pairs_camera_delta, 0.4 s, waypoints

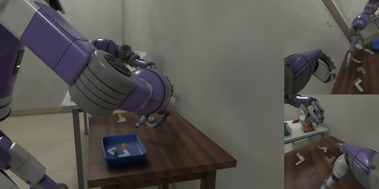R 24 105 841, -44 73 52, 65 -14 75, 96, tips 16 -12 123, 27 144 96, 4 155 100, -13 65 122. L 39 -51 996, 33 94 -9, -66 30 69, 11, tips 15 -34 124, 24 -60 125, 7 -60 125, -10 -41 66. Base. Camera 331, 0 -97 -23

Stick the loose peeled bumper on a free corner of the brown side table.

R: position x=-5 y=+4 z=+0 rotation rx=-8.6 ry=+2.7 rz=-10.9 thumb thumb_x=+0 thumb_y=+0 thumb_z=+0 index index_x=+0 index_y=+1 index_z=+0 middle middle_x=+0 middle_y=-4 middle_z=+4 ring ring_x=+0 ring_y=+0 ring_z=+0 | L: position x=+0 y=+0 z=+0 grip=+1 thumb thumb_x=+0 thumb_y=+0 thumb_z=+0 index index_x=+0 index_y=+0 index_z=+0 ring ring_x=+0 ring_y=+0 ring_z=+0 | base forward=+0 left=+0 turn_left=+0.0
